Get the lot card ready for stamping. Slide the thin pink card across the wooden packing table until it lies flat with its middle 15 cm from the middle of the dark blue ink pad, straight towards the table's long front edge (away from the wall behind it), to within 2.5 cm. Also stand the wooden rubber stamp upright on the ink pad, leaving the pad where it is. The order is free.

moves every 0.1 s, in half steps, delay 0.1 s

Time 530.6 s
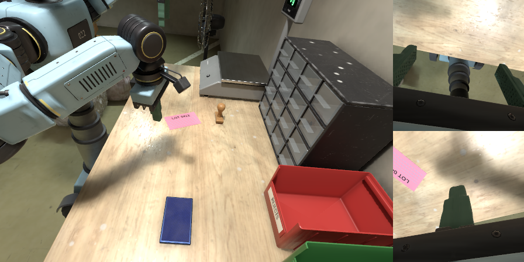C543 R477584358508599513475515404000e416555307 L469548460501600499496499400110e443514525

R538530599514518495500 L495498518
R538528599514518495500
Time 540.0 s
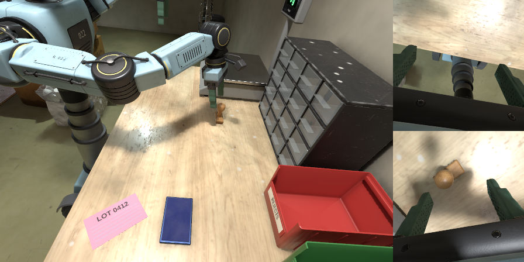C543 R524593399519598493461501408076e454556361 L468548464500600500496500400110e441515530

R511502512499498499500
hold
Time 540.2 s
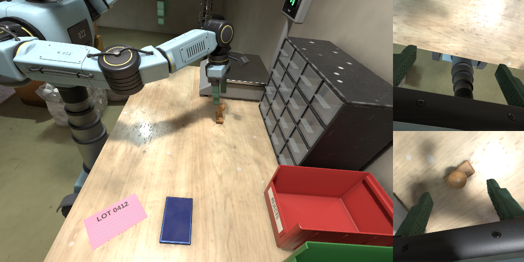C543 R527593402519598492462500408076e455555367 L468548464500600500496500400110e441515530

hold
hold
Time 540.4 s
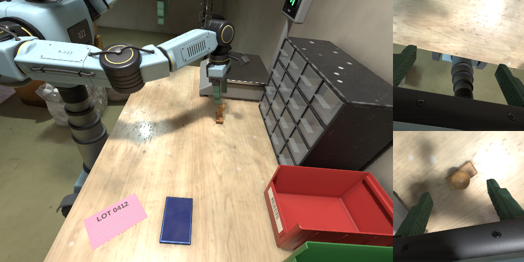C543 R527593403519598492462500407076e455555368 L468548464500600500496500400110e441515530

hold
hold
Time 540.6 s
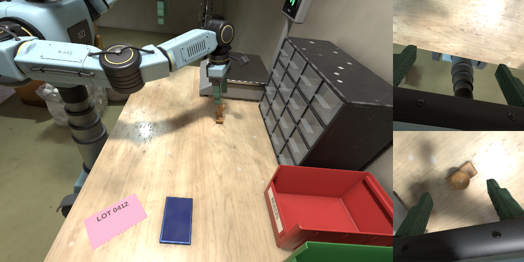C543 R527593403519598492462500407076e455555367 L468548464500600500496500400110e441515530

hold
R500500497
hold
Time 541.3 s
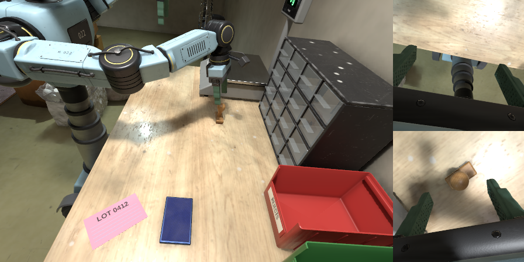C543 R527593402519598492462500407076e455555367 L468548464500600500496500400110e441515530

R510546493
R514558492
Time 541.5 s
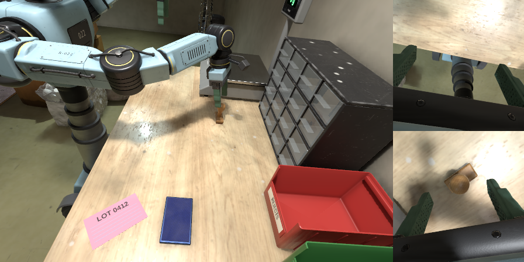C543 R528597402519598492462500407076e455556367 L468548464500600500496500400110e441515530

R511556495
R509546497
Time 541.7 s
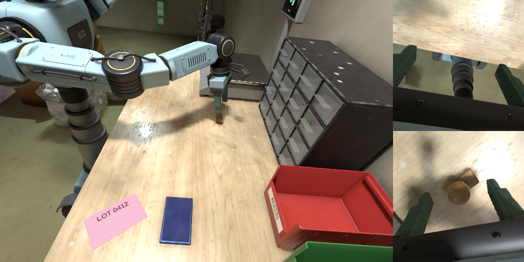C543 R530604401519598492462500407076e455559368 L468548463500600500496500400110e441515530

R504530499
R501518499
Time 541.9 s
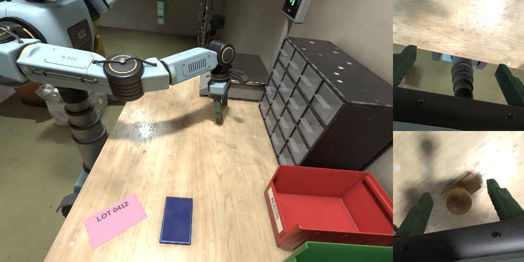C543 R530608401519598492462500407076e455561368 L468548463500600500496500400110e441515530

R501508499
hold
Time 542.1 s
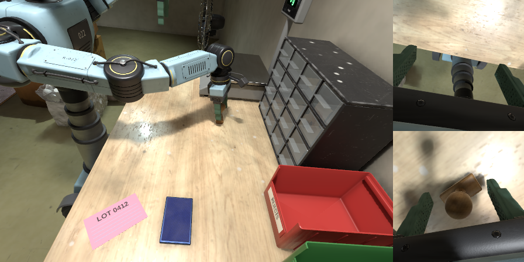C543 R530610401519598492462500407076e455562369 L468548463500600500496500400110e441515530

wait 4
R500498503
hold
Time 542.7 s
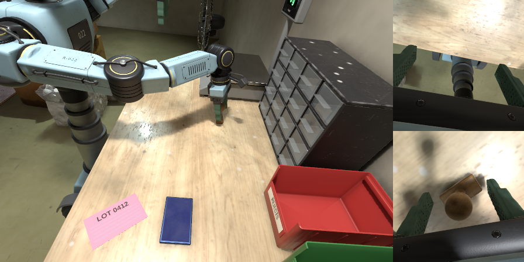C543 R530610401519598492462500407076e455562369 L468548463500600500496500400110e441515530

hold
hold
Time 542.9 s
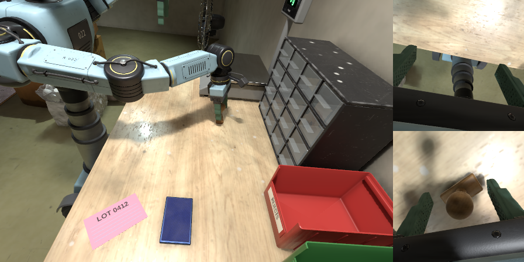C543 R530610401519598492462500407076e455562369 L468548464500600500496500400110e441515530

R500500500501500501460
R500500500501500501460
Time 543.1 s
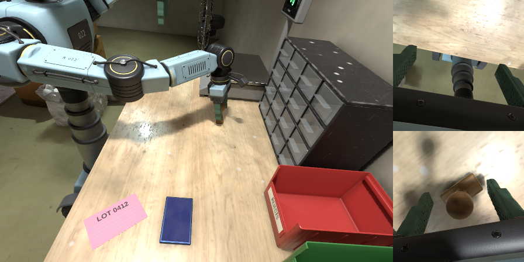C543 R530610401519598492462500407076e455562369 L468548463500600500496500400110e441515530

R500500500500500500460
R500500500500500500467
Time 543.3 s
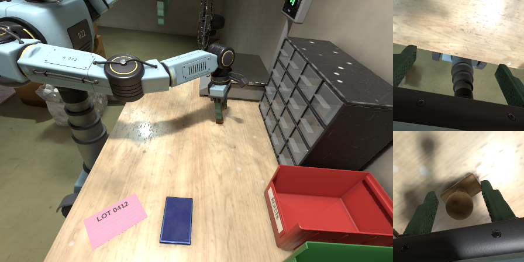C543 R530610401519598492462500407053e455562369 L468548464500600500496500400110e441515530

hold
hold
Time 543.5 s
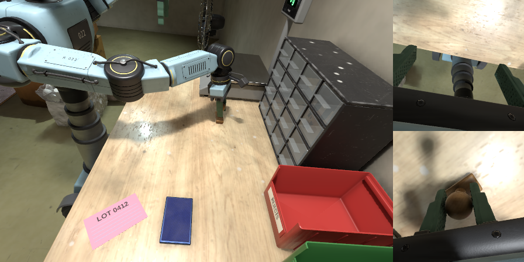C543 R530610401519598492462500407030e455562369 L468548464500600500496500400110e441515530

R500492500
R500476500
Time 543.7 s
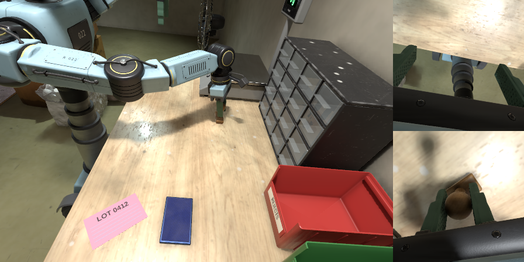C543 R530610401519598492462500407030e455562369 L468548464500600500496500400110e441515530

R496454487
R488432467
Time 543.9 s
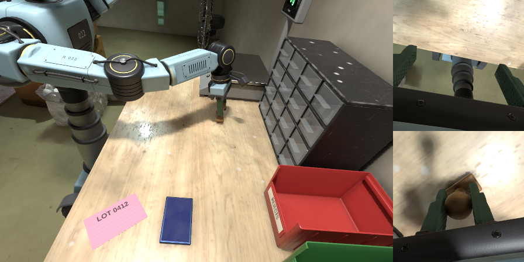C543 R531607401519598492462500407030e455561369 L468548463500600500496500400110e441515530

R480434441500502500500
R471454417500504500500
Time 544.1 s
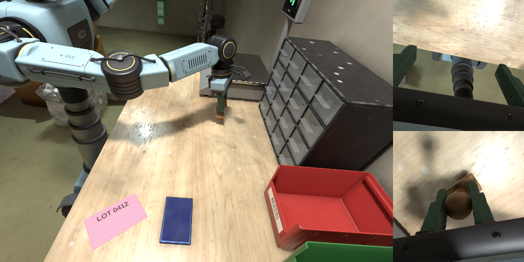C543 R529600398519598492462500407030e455558365 L468548464500600500496500400110e441515530

R466480403e473510407
R463492397501502501500
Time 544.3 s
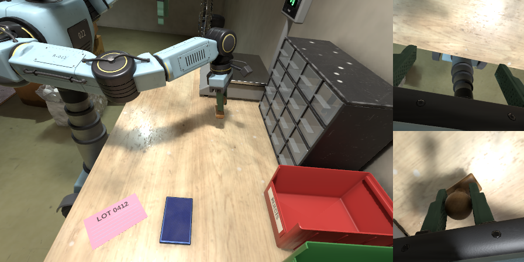C543 R526595389519598492461500408030e453556356 L468548464500600500496500400110e441515530

R463500397
R465500396500504500500
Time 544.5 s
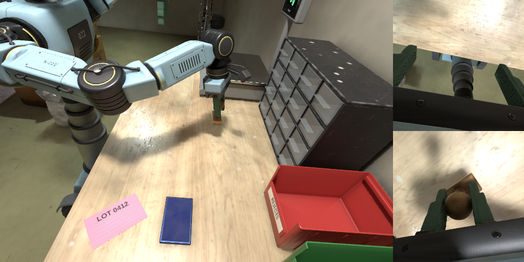C543 R523594378519598492460501408030e450558346 L468548463500600500496500400110e441516530

R463500397
R463500397499502501500
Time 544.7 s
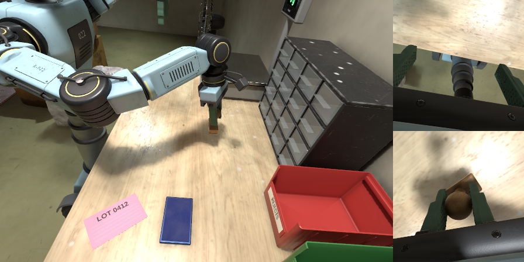C543 R519594367519598492459501409030e445559337 L468548463500600500496500400110e441515530

R463502394499502501500
R463500397
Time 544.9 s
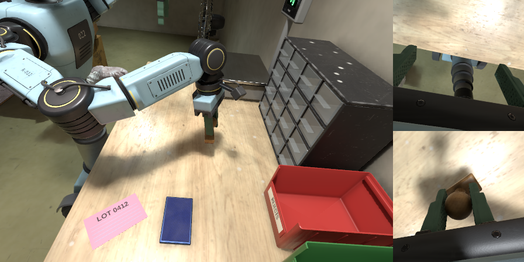C543 R515594356519598492459500409030e440559329 L468548463500600500496500400110e441515530

R463500397500502500500
R463500397500504500500
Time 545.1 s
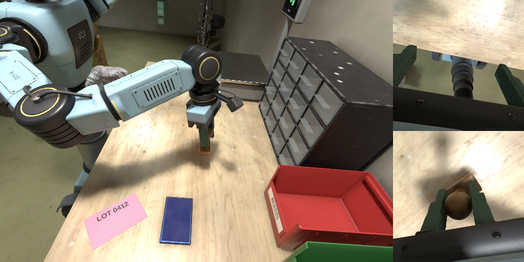C543 R511594344519598492458500409030e434560322 L468548463500600500496500400110e441515530

R465500396
R465500396
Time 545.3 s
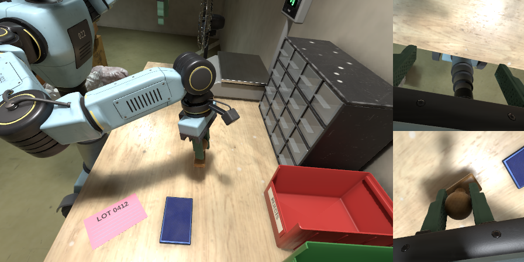C543 R507594333519598491457500410030e428560316 L468548463500600500496500400110e441515530

R463504397499502501500
R465508399500504500500
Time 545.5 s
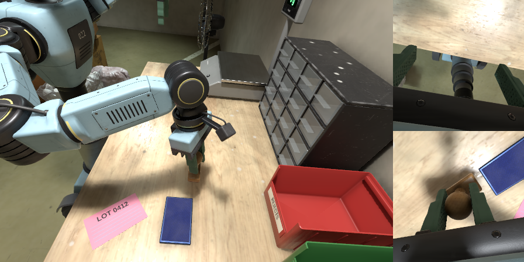C543 R503594322519598492457500410030e423559312 L468548463500600500496500400110e441515530

R469522411500504500500
R477540431
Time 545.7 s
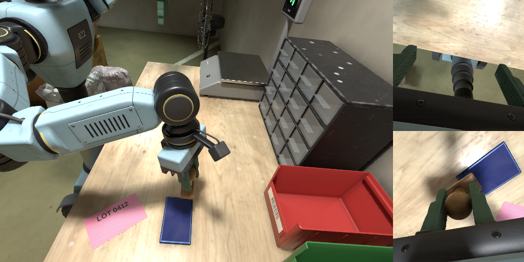C543 R500595311518598491456500410030e417559308 L468548463500600500496500400110e441515530

R486544459
R495536483
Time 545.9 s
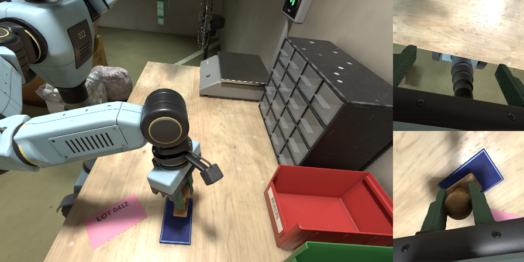C543 R497599303518598491455500411030e414560306 L468548463500600500496500400110e441515530

R499522496
hold
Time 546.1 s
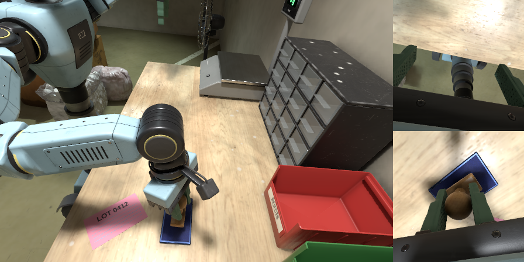C543 R496603301518598491455500411030e413562306 L468548463500600500496500400110e441515530

hold
hold
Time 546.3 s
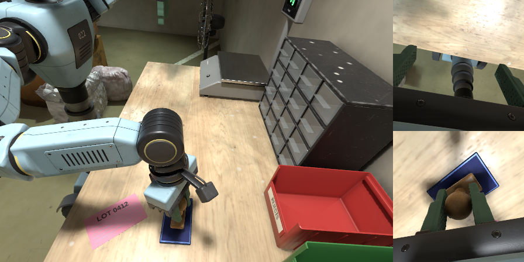C543 R496604301518598491455500411030e412562306 L468548463500600500496500400110e441515530

R500502500
R500506500
R500508500
